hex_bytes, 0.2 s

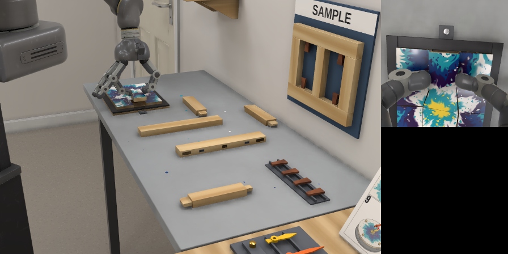R -174 491 1393, 9 97 -23, -92 -1 -39, 31, tips 0 -30 159, 30 125 157, 0 24 161, -30 126 155. Base. Camera 1355, 0 40 92, 100 0 0

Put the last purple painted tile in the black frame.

7FA81281478A7EA7E2E58800800800800800800800800800800800800800800800
